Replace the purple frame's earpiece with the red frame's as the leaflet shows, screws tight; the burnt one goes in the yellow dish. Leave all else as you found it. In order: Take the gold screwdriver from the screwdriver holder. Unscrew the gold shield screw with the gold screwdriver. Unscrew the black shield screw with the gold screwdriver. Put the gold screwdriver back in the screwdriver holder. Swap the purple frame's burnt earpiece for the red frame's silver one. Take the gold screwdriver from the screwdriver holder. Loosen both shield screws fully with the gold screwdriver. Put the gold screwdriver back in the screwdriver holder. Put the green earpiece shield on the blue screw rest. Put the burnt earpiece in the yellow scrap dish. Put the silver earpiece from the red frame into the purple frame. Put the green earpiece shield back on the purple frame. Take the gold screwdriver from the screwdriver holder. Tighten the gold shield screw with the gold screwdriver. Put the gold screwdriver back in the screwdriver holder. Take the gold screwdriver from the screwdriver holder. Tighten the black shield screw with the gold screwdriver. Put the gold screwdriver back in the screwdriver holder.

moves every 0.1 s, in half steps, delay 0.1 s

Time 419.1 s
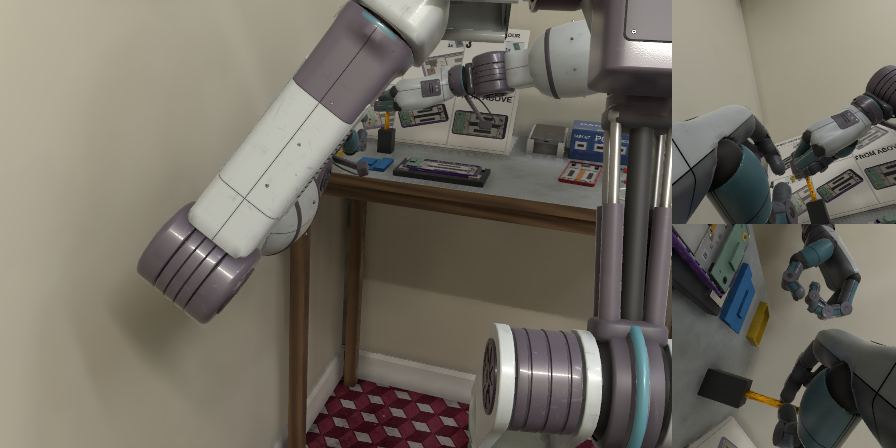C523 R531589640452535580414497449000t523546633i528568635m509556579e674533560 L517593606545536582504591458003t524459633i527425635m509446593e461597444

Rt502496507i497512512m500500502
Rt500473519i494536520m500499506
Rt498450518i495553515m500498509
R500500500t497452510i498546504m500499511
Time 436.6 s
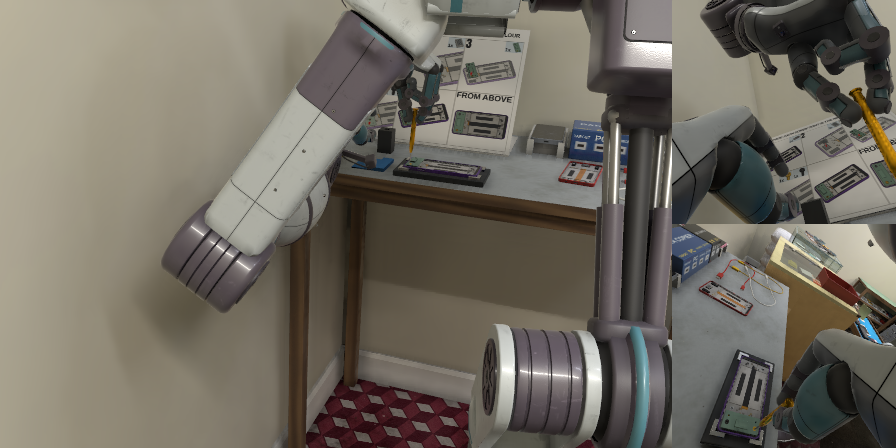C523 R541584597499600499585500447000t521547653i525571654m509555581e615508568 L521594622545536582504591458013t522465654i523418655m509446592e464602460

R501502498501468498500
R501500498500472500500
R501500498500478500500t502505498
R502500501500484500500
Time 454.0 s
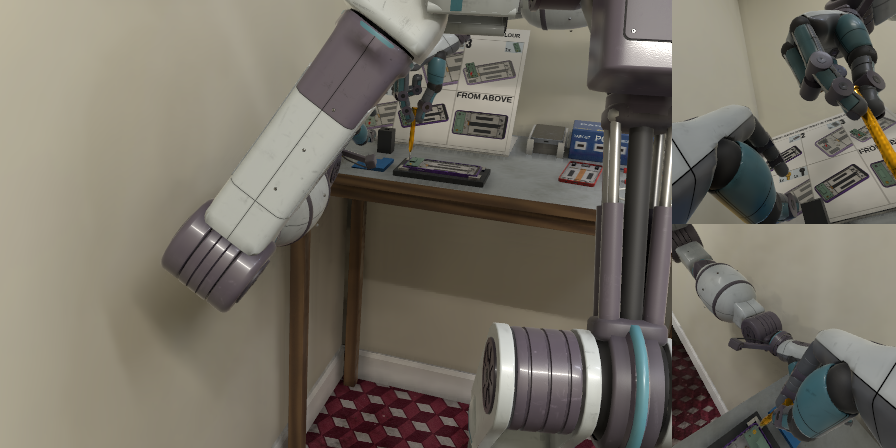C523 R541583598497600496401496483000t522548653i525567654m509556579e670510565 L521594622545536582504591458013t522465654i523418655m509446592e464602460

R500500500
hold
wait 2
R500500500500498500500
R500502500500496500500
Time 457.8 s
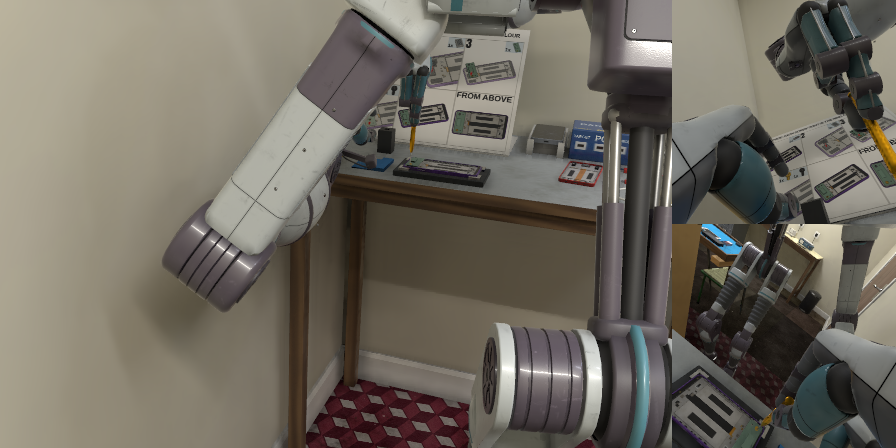C523 R541585598502600497488497401000t522549653i525567654m509556579e629517569 L521594622544536582504591458013t522465654i523418655m509446592e464602460

R498502499500470500500
R500502500501470498500
R500502500501470498500
R498502499501470498500
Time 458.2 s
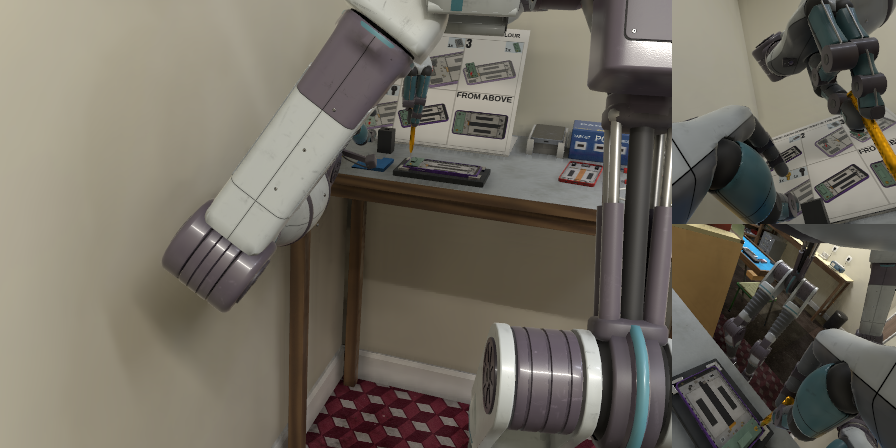C523 R541585598502600497508497400000t522549653i525567654m509556579e624516568 L521594622544536582504591458013t522465654i523418655m509446592e464602460

R500502500501470498500
R500502500501470498500
R500502500501470498500
R498502499501470498500
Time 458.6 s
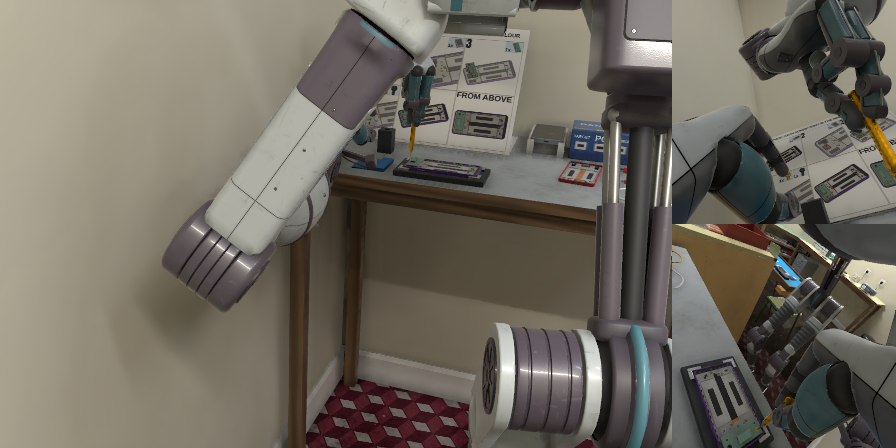C523 R541585598503600498530497405000t522549653i525567654m509556579e619514568 L521594622545536582504591458013t522465654i523418655m509446592e464602460

R498502499500470500500
R498502499500470500500
R500502500501472498500
R500502500501472498500
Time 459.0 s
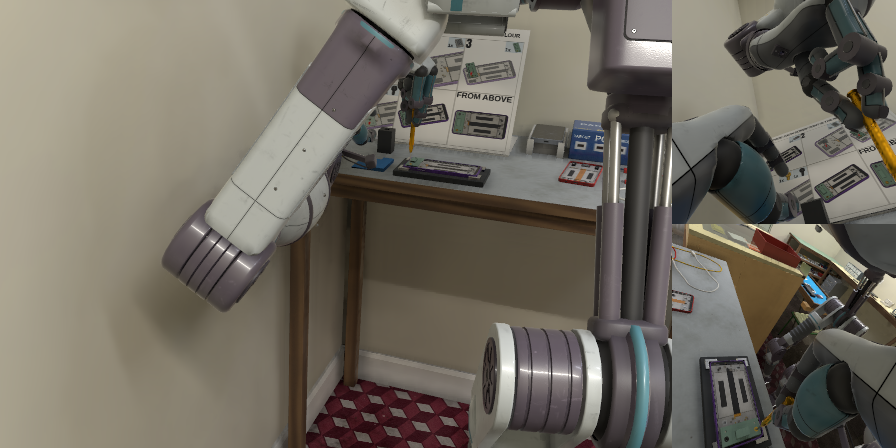C523 R541585597503600499551497414000t522549653i525567654m509556579e615513567 L521594622545536582504591458013t522465654i523418655m509446592e464602460

R500502500500470500500
R498502499500470500500
R500502500502470501500
R500502500503470500500
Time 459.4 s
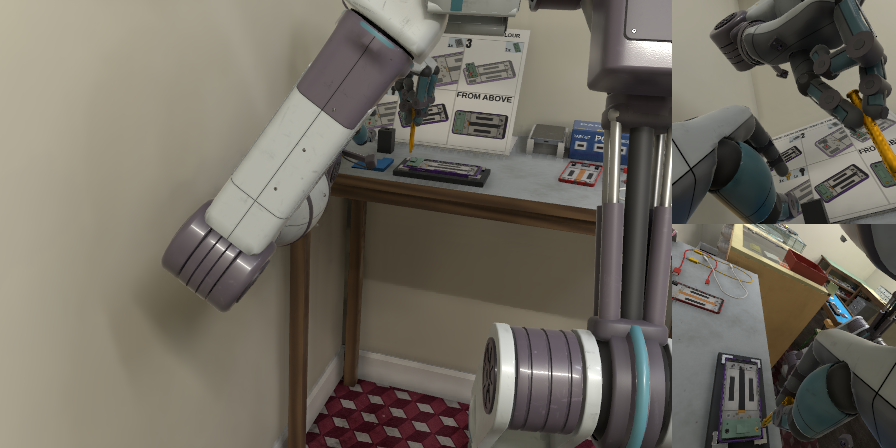C523 R541585597503600499568497427000t522549653i525567654m509556579e613511567 L521594622545536582504591458013t522465654i523418655m509446592e464602460

R500502497501470498500
R498502499500470500500
R500504500500470500500
R502504501500472500500
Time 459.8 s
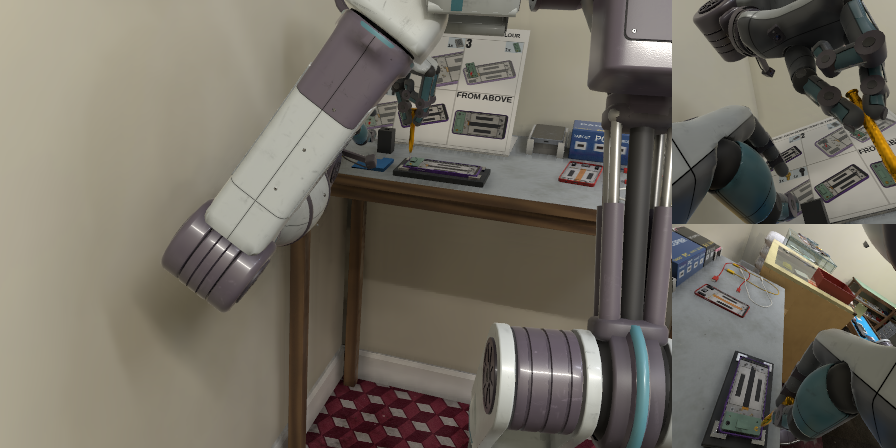C523 R541585597503600501583498444000t522549653i525567654m509556579e612508567 L521594622545536582504591458013t522465654i523418655m509446592e464602460

R501502498500476500500t500506498
R500502500500482500500e504500501
R500504500500486500500
hold
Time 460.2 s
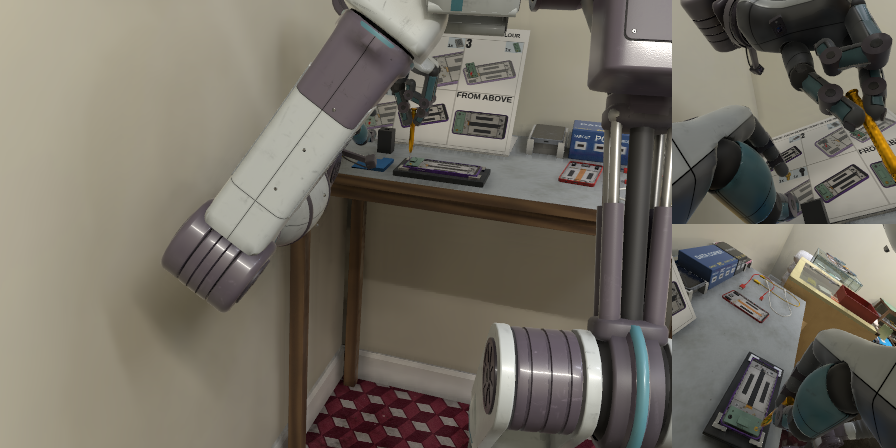C523 R541585597503600501592498460000t522549653i525567654m509556579e612506567 L521594622545536582504591458013t522465654i523418655m509446592e464602460

hold
hold
hold
hold
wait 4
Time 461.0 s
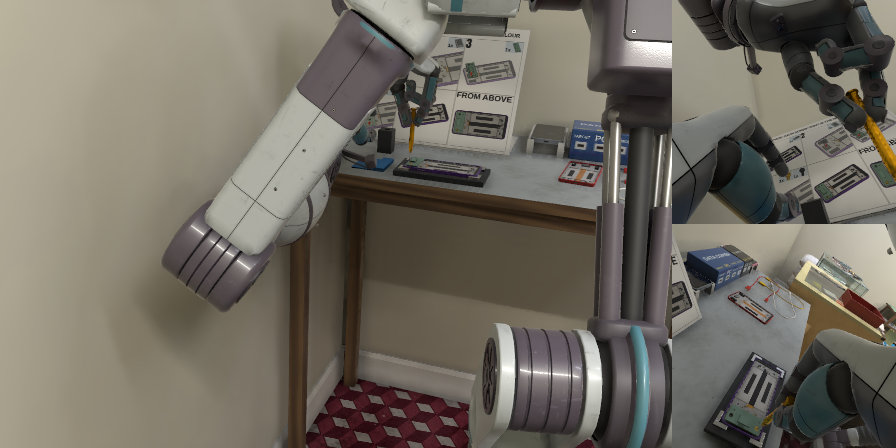C523 R541585597503600501593498463000t521549653i525567654m509556579e612506567 L521594622545536582504591458013t522465654i523418655m509446592e464602460

hold
Rt503507498i501494498
hold
hold
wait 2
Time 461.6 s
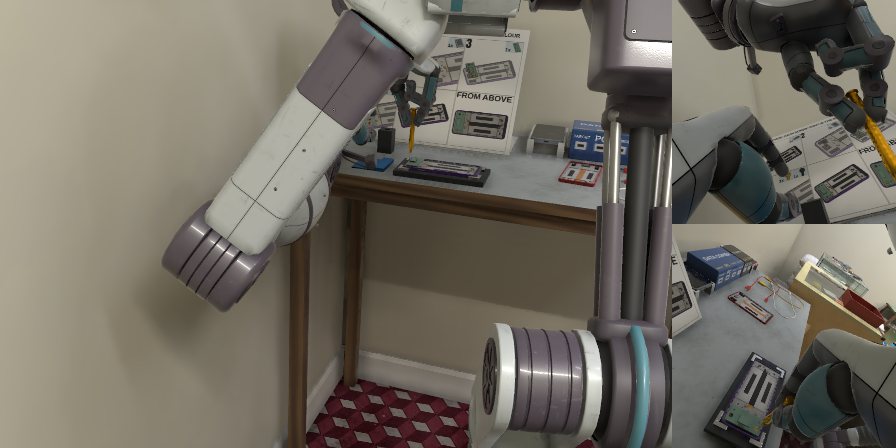C523 R541585597503600501593498463000t522549653i525567654m509556579e612506567 L521594622545536582504591458013t522465654i523418655m509446592e464602460

hold
hold
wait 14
Rt500507498
hold
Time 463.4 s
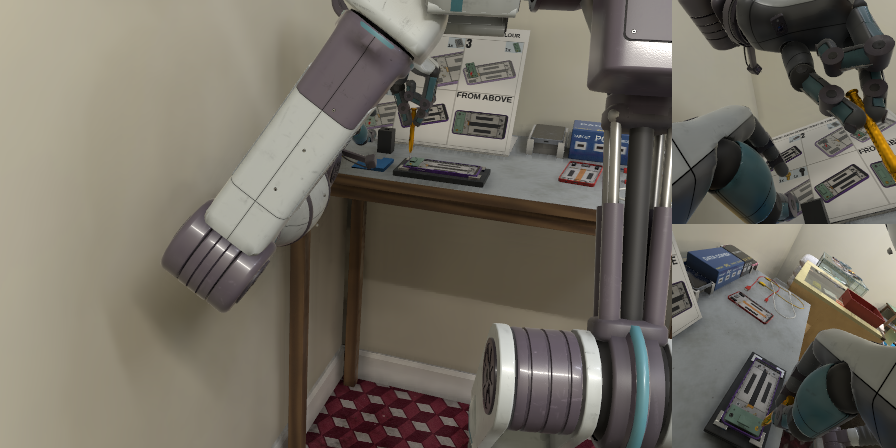C523 R541585597503600501593498463000t522549653i525567654m509556579e612507567 L521594622545536582504591458013t522465654i523418655m509446592e464602460

hold
R500500500
R499498502500498500500t501509497i501492497
R499496502500494500500t502510497i502491497
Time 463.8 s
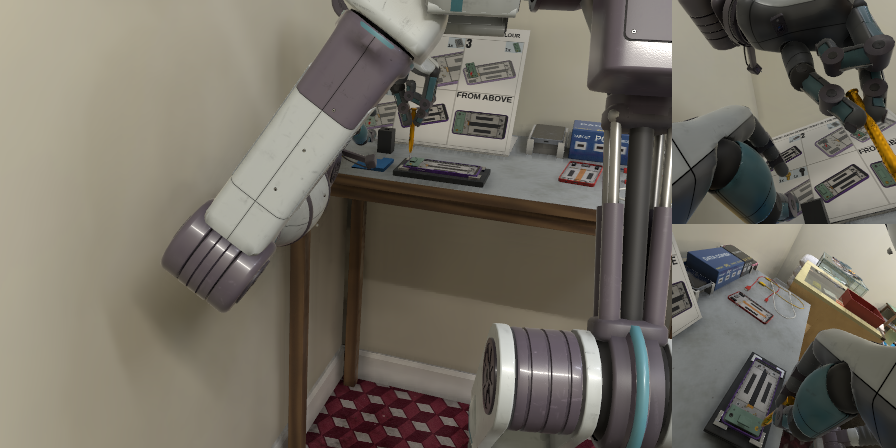C523 R541585597503600501593498463000t522549653i525567654m509556579e612506567 L521594622545536582504591458013t522465654i523418655m509446592e464602460

R500496500500494500500
R500496500502494501500
R503498500502494501500
R503498500500496500500
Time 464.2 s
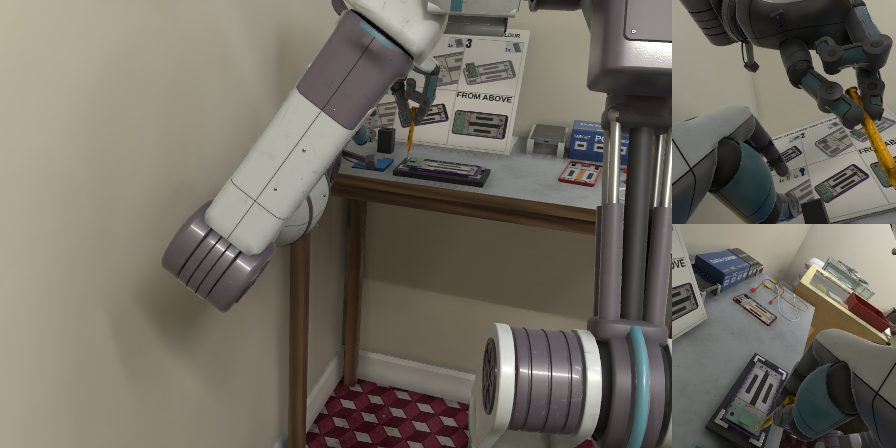C523 R541584597503600502595498467000t522550653i526567654m509556579e613505567 L521594622545536582504591458013t522465654i523418655m509446592e464602460

R501500498500496500500
R500500500500494500500
hold
hold
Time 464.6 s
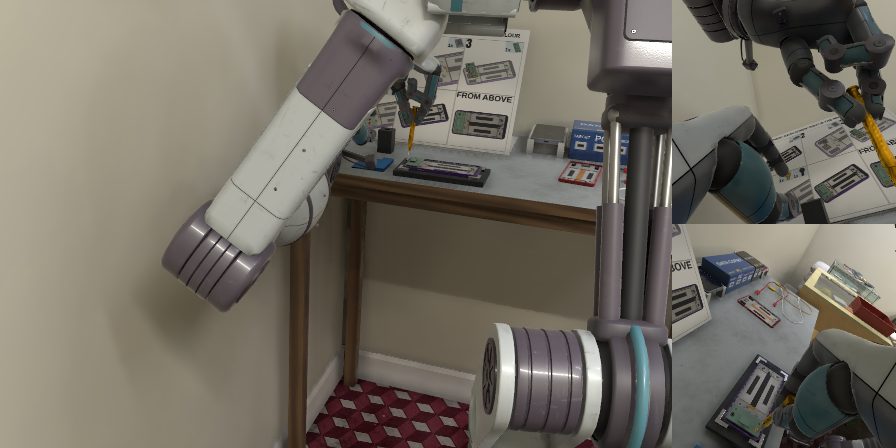C523 R541584597503600502596498471000t522550653i526567654m509556579e613505567 L521594622545536582504591458013t522465654i523418655m509446592e464602460

R500502497500498497500t503512496i501489496
R500502497501496496500t503516494i502485494
R500500497502496494500i502484494
R500500497502494494500t503516494
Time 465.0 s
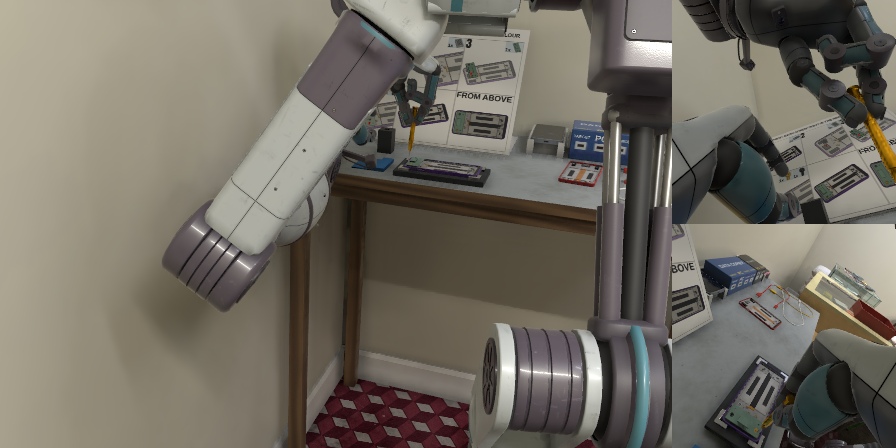C523 R541584597505600502596496473000t522550653i525567654m509556579e612505567 L521594622545536582504591458013t522465654i523418655m509446592e464602460

R500502497502494494500
R500502497502496497500e490488498
R498500499501498498500t504516494
hold
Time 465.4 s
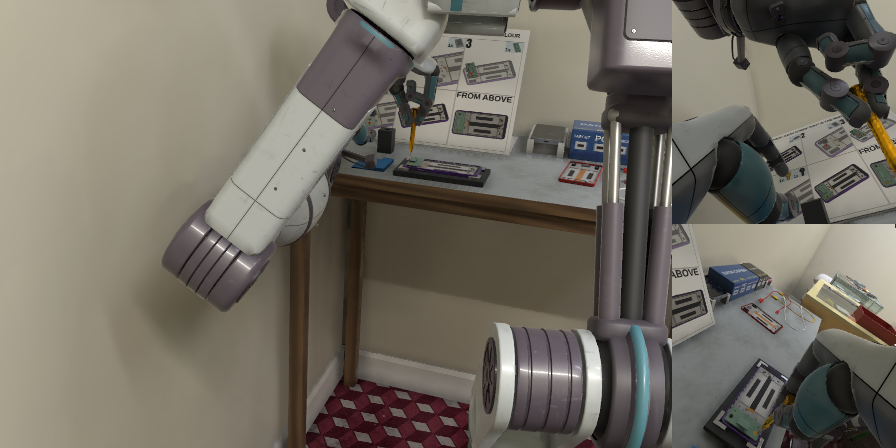C523 R541585596508600504597493476000t521550653i525567654m509556579e610503567 L521594622545536582504591458013t522465654i523418655m509446592e464602460

R500502500
hold
hold
R500498500501498498500
R500498500501496498500
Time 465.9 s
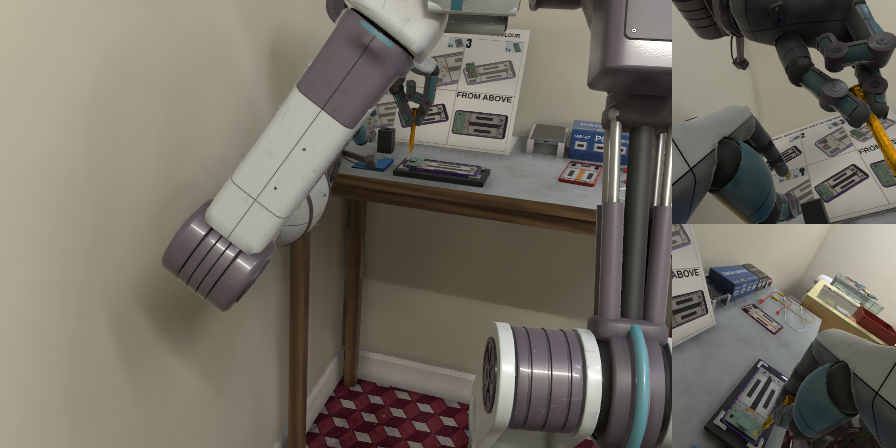C523 R541585596508600504597493476000t521550653i525567654m509556579e610503566 L521594622545536582504591458013t522465654i523418655m509446592e464602460

R500500500501494498500
R502502501502494497500
R500502500502494497500
R500502500501494498500
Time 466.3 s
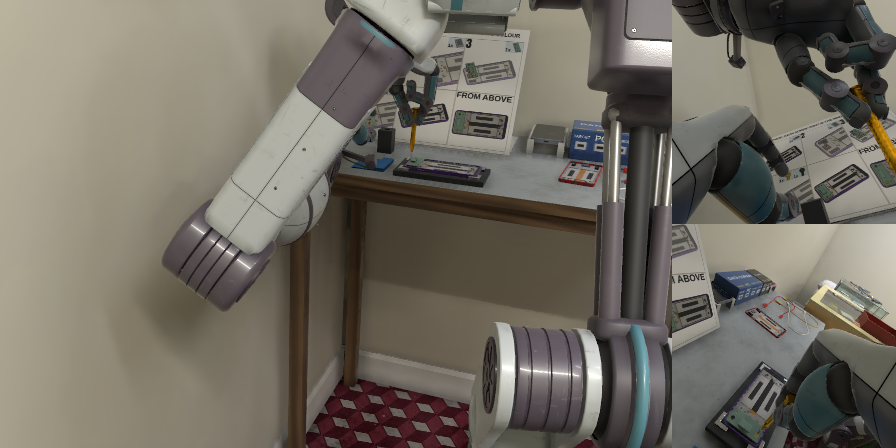C523 R541585597510599506598491480000t521550653i525567654m509556579e609502566 L521594622545536582504591458013t522465654i523418655m509446592e464602460

hold
hold
R501500498
hold
hold
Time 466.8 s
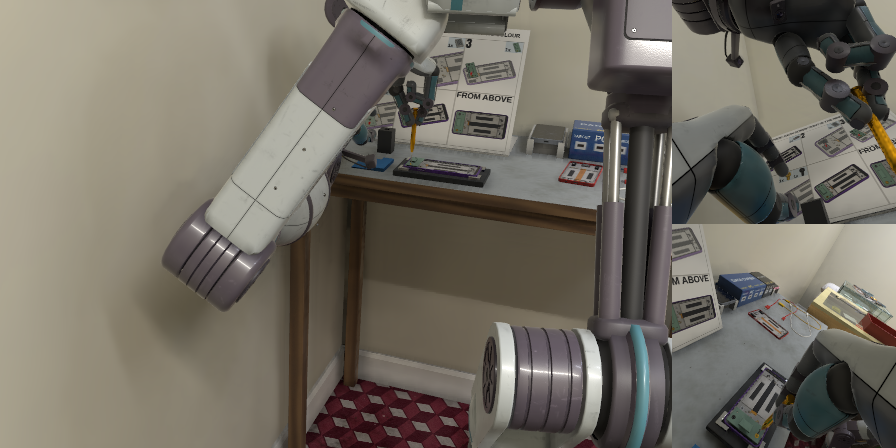C523 R541585596510599506598491482000t521550653i525567654m509556579e609501566 L521594622545536582504591458013t522465654i523418655m509446592e464602460

R500500500500498500500
R500500500500496500500
R500502500500496500500
R500502500500496500500e503508502
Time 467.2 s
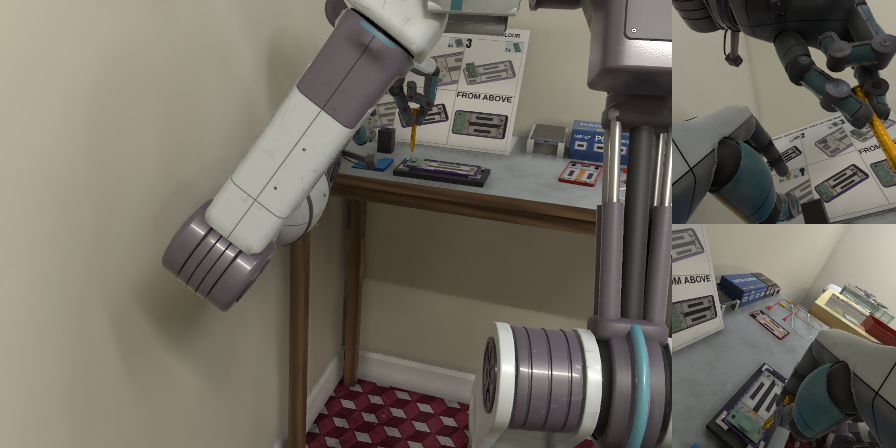C523 R541585596510599506598491484000t521550653i525567654m509556579e609501566 L521594622545536582504591458013t522465654i523418655m509446592e464602460

R500504500500494500500
R500504500
R500504500
hold
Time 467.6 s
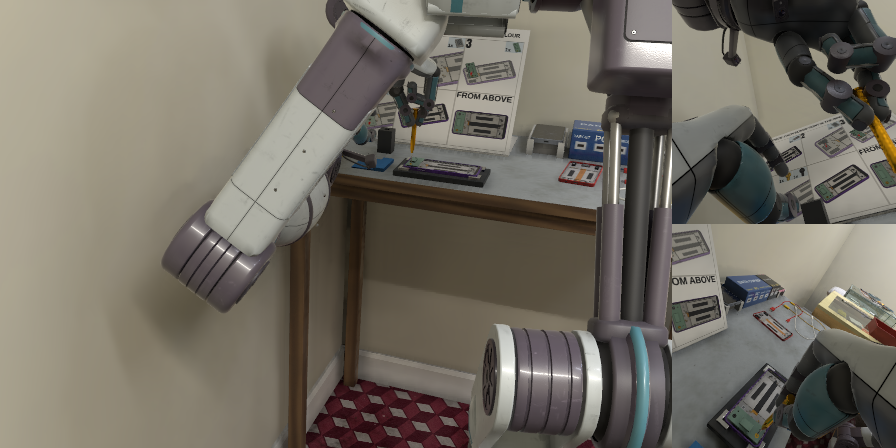C523 R541585596510599507599491487000t521550652i525567654m509556579e610502567 L521594622545536582504591458013t522465654i523418655m509446592e464602460

hold
R500504500500494500500e504506501
R500504500500488500500
R498504499500482500500e510508502
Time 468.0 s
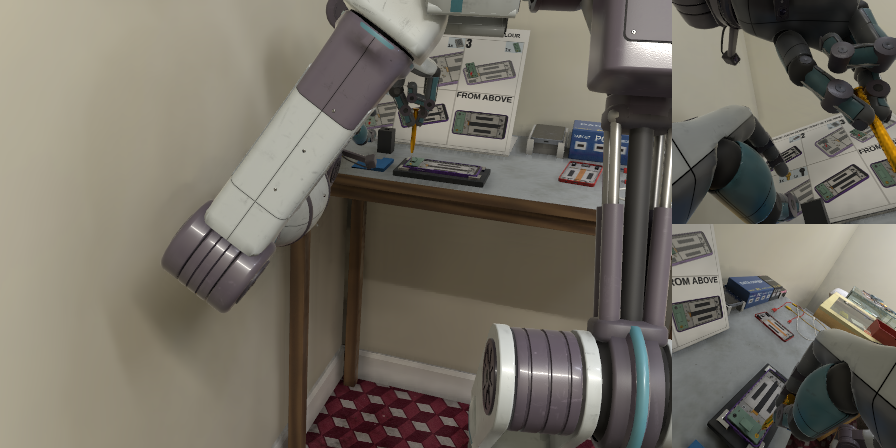C523 R542585596510599507599491490000t521550652i525567654m509556579e610502567 L521594622545536582504591458013t522465654i523418655m509446592e464602460

R500506500500478500500e515512503
R501506498500474500500e519512504
R502504501502470501500e522510503
R500504500500468500500e524514504
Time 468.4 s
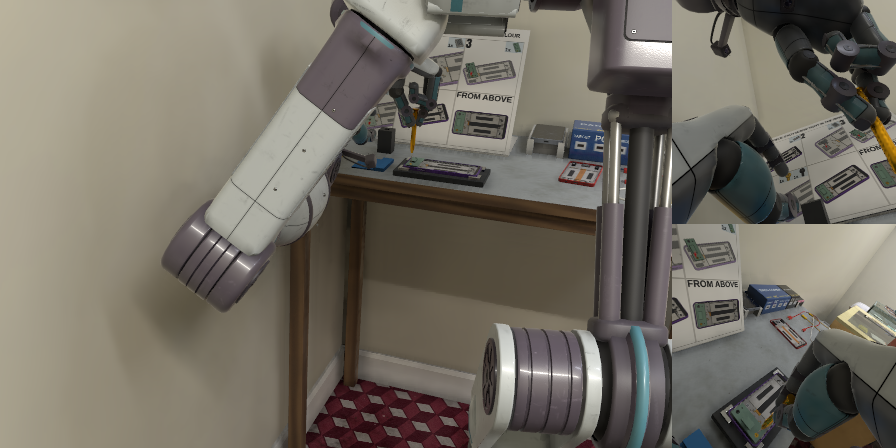C523 R541585596509599509599491507000t521551652i525567654m509556579e613504567 L521594622545536582504591458013t522465654i523418655m509446592e464602460

R500504500500468500500e524516504
R501506498500470500500e528518505
R500504500500470500500e528516505
R500506500500470500500e529520503
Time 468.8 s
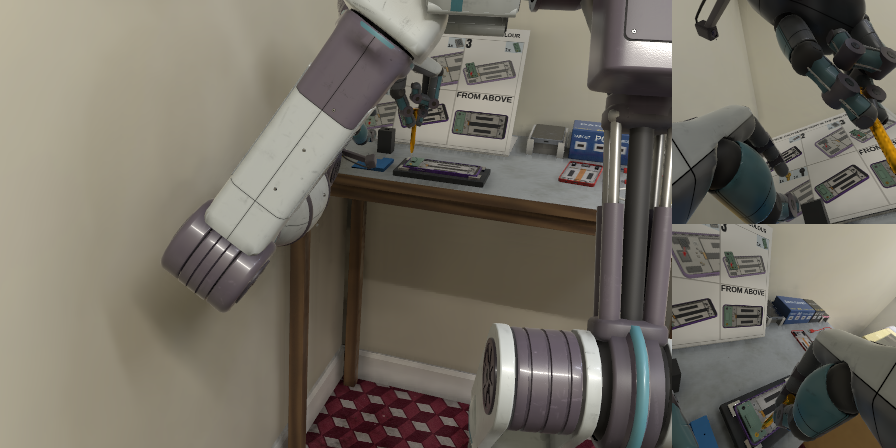C523 R541585596507599511595491529000t521550652i525567654m509556579e618506568 L521594622545536582504591458013t522465654i523418655m509446592e464602460

R502506501502470501500e532522503
R500504500502468501500e533522501
R501506498499468502500e535526502
R500506500499470502500e536528501
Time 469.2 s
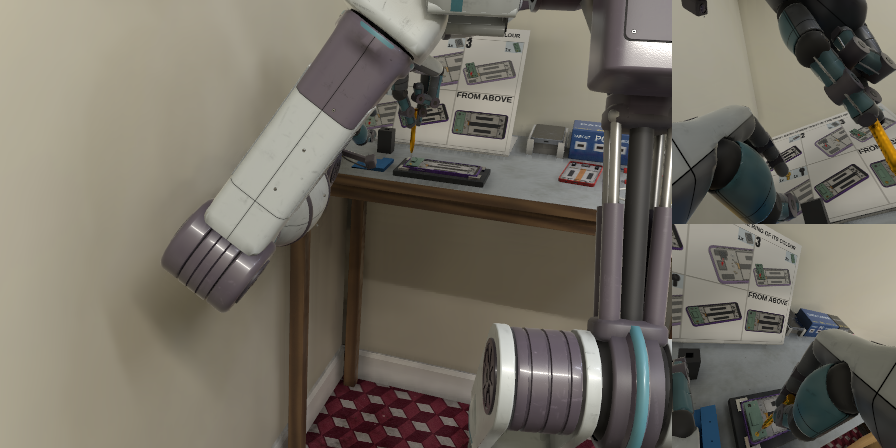C523 R541585596504599512586491550000t521550652i525567654m509556579e625510569 L521594622545536582504591458013t522465654i523418655m509446592e464602460

R502506501500470500500e536530501
R502506501500468500500e537526499
R502506501500468500500e536516501
R502506501500470500500e537514499
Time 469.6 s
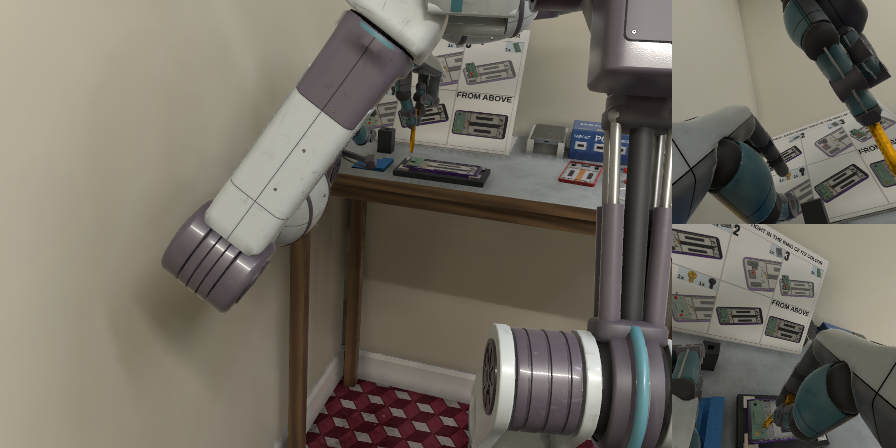C523 R542585596501599512572491569000t521550652i525567654m509556579e632516569 L521594622545536582504591458013t522465654i523418655m509446592e464602460

R502506501499470502500e540522499
R500506500499468502500t505515495i503483493e541514497
R502506501502468501500e538510497
R502506501502470501500e536486501
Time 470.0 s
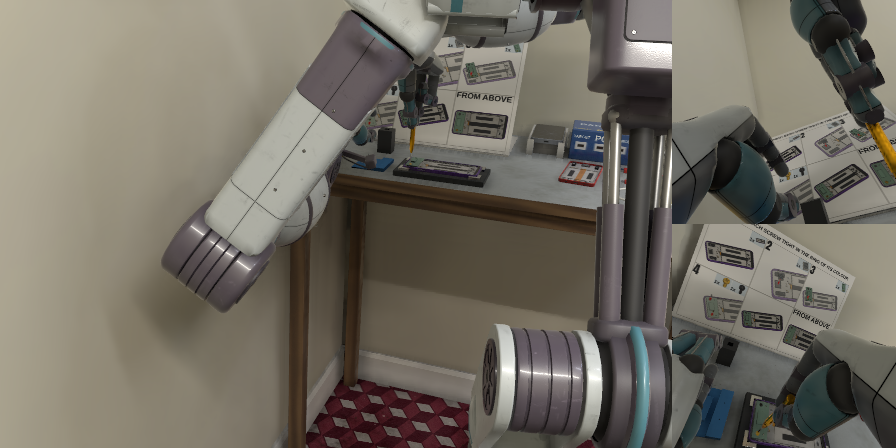C523 R542585596498599512555491583000t522550653i525567654m509556579e640518569 L521594622545536582504591458013t522465654i523418655m509446592e464602460

R502506501499470502500
R502506501499468502500
R502506501499468502500
R502506501499470502500
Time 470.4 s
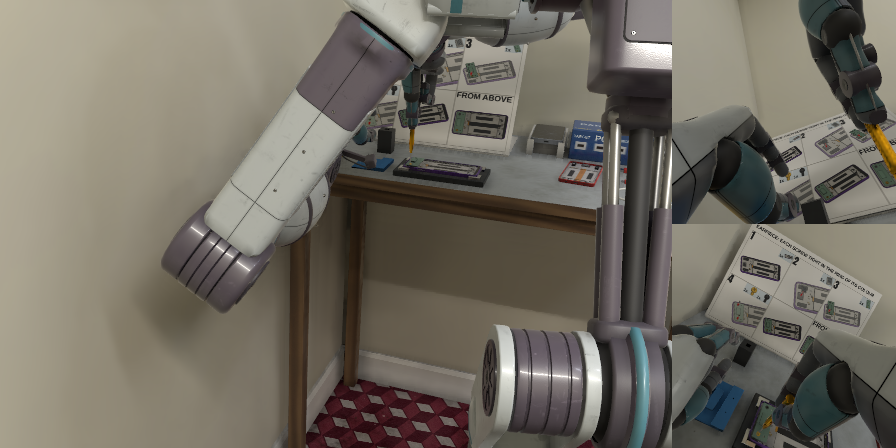C523 R542585596495599512535491593000t522550653i525566654m509556579e647514569 L521594622545536582504591458013t522465654i523418655m509446592e464602460

R502506501500470500500
R502506501500468500500
R502506501499468502500
R503506502499470502500
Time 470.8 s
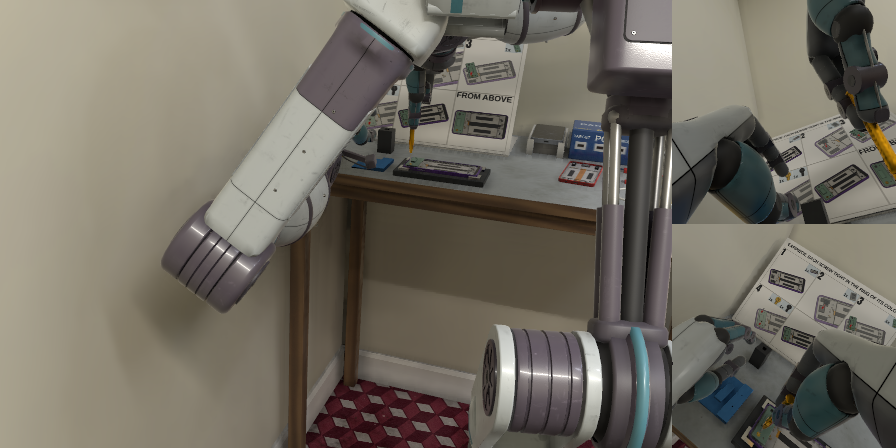C523 R542585597493599510510490599000t522550653i525566654m509556579e656510568 L521594622545536582504591458013t522465654i523418655m509446592e464602460

R502506501499470502500
R500506503499468502500
R502506501499468502500
R502506501499470502500
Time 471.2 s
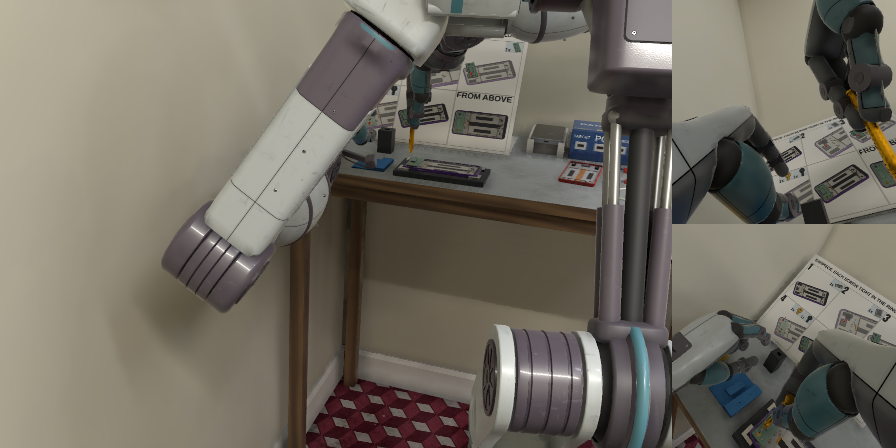C523 R542585597490599509490490599000t522550653i525566654m509556579e662508567 L521594622545536582504591458013t522465654i523418655m509446592e464602460

R502506501499470502500
R500506503500468500500
R500506503500468500500
R502506504497470500500
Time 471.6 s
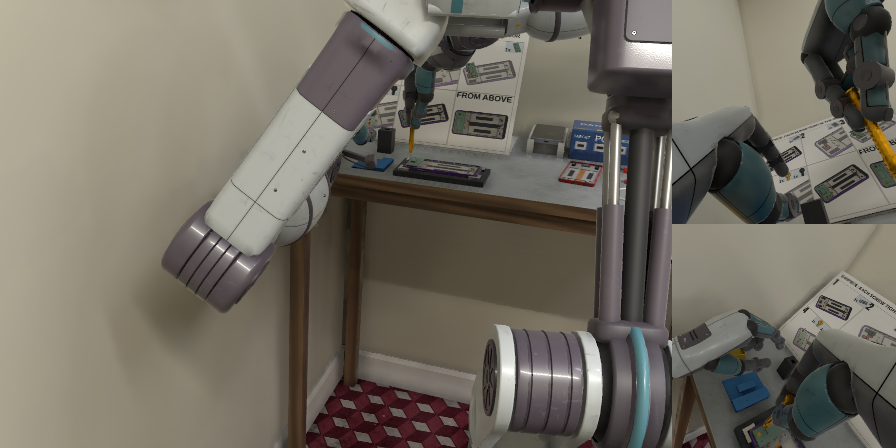C523 R542585597489599507467490594000t522550653i525566654m509556579e668506565 L521594622545536582504591458013t522465654i523418655m509446592e464602460

R503506502497470500500
R502506501499468502500
R500506503499470502500
R500506503499472502500
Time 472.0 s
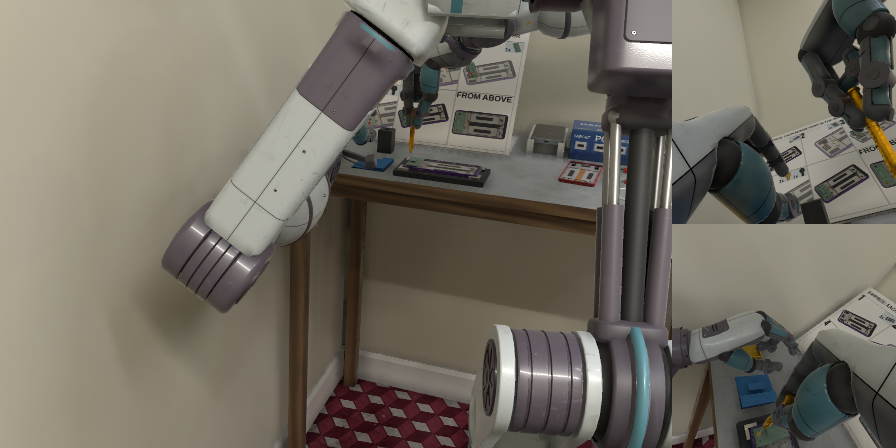C523 R542585597488599504447491584000t522550653i525566654m509556579e674503564 L521594622545536582504591458013t522465654i523418655m509446592e464602460

R502508501499474502500
R502508501499480502500
R502508501499486502500
hold
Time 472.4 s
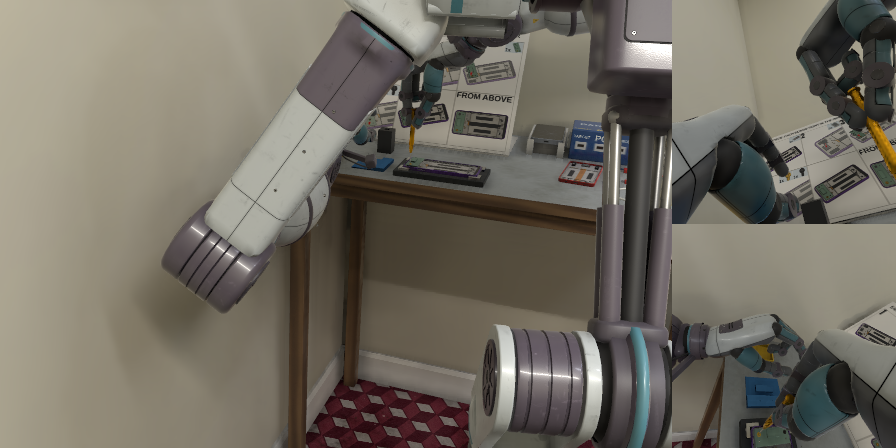C523 R542586597487599501434490574000t522550653i525566654m509556579e676500563 L521594622545536582504591458013t522465654i523418655m509446592e464602460

R500508500498498499500
hold
hold
hold
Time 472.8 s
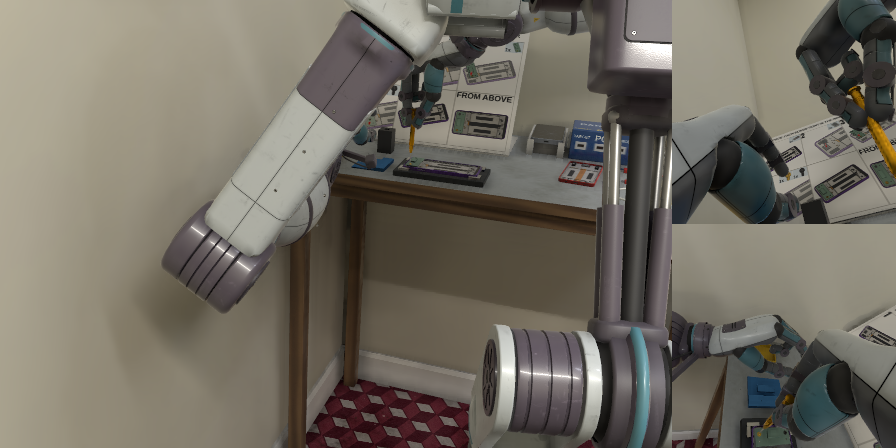C523 R542586597487599501432491573000t522550653i525566654m509556579e676499563 L521594622545536582504591458013t522465654i523418655m509446592e464602460

R502504501
R502502501
R499500502
R497498500
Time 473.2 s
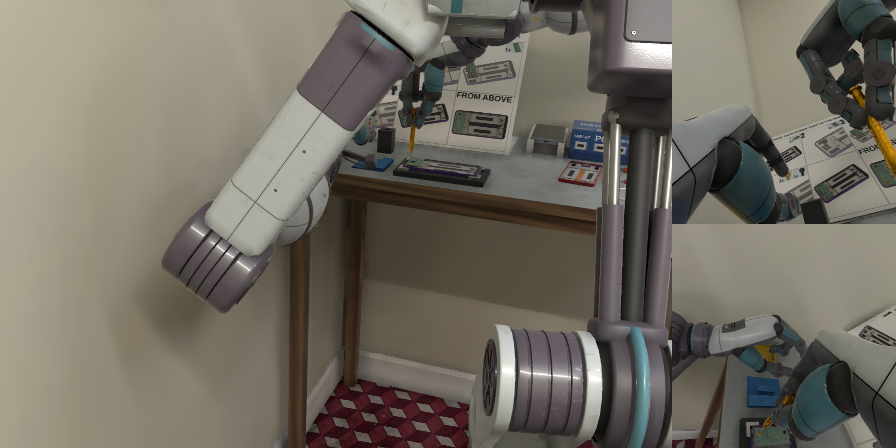C523 R542585597487599501432491573000t522549653i525566654m509556579e676499563 L521594622545536582504591458013t522465654i523418655m509446592e464602460

R500496500
R500496500
R500496500t503517494i503484494
hold
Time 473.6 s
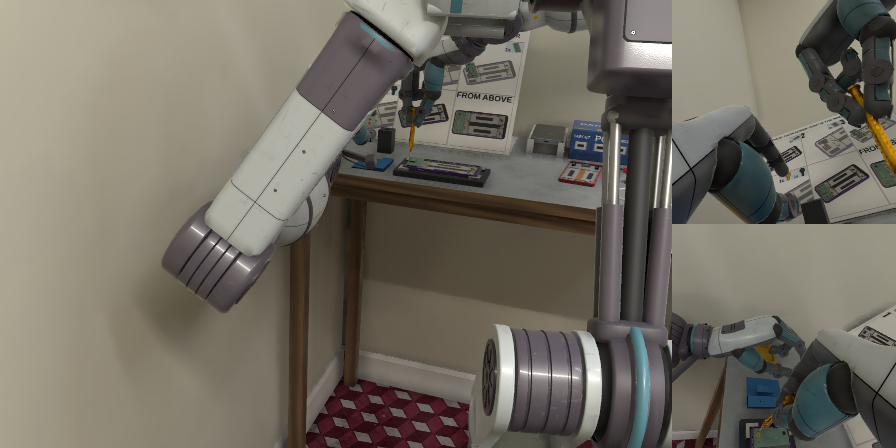C523 R542585597487599501432491573000t522549653i525566654m509556579e676499563 L521594622545536582504591458013t522465654i523418655m509446592e464602460

hold
hold
R500498500
R500496500
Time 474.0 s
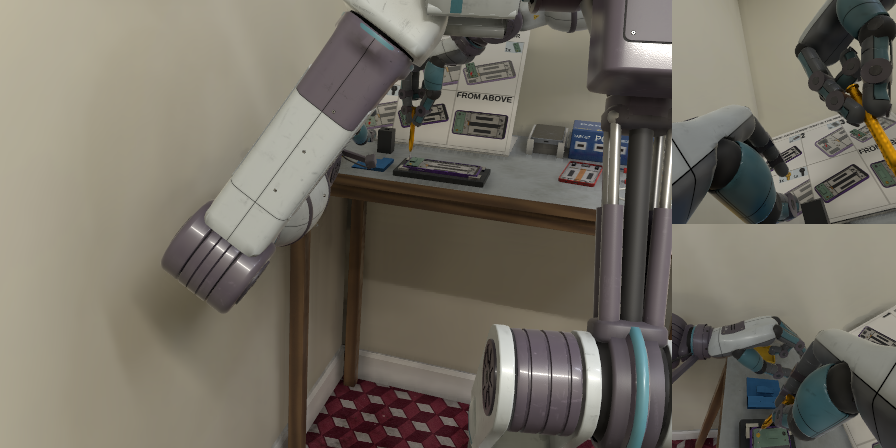C523 R542584597487599500432491573000t522550653i526567655m509556579e676498563 L521594622545536582504591458013t522465654i523418655m509446592e464602460

R500496500500508500500
R501496498500518500500
R501498498500530500500
R500498500500540500500e480518508
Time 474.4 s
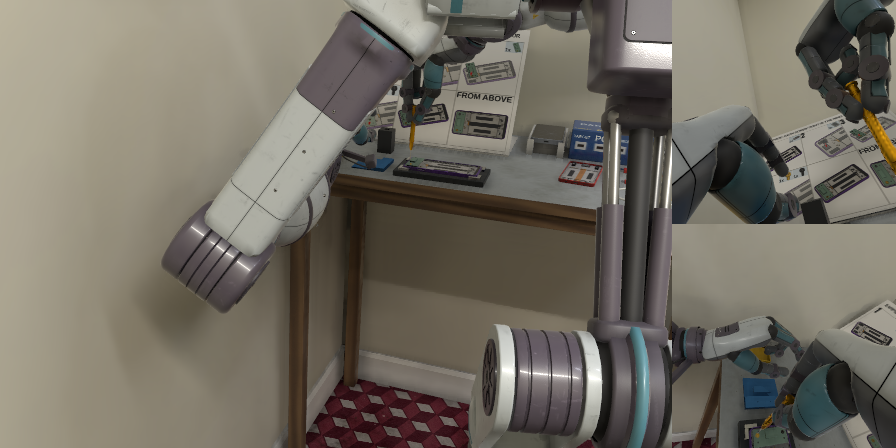C523 R542584597487599501439491579000t522550653i526567655m509556579e676499563 L521594622545536582504591458013t522465654i523418655m509446592e464602460

R500498500501552498500
R500498497501562498500
R496498495501572498500
R497500498501582498500
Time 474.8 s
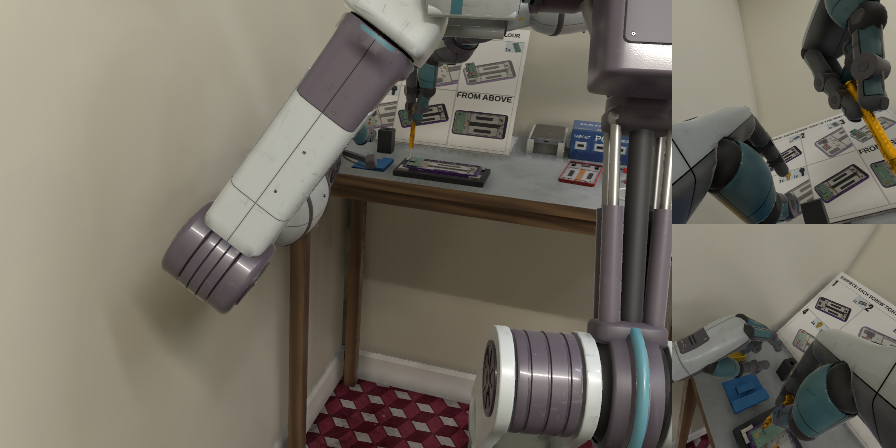C523 R542583597488599506476491597000t522550653i526567655m509556579e670504565 L521594622545536582504591458013t522465654i523418655m509446592e464603460

R494502498501586496500
R494502498501586496500
R492500497501586496500
R493500495501588496500
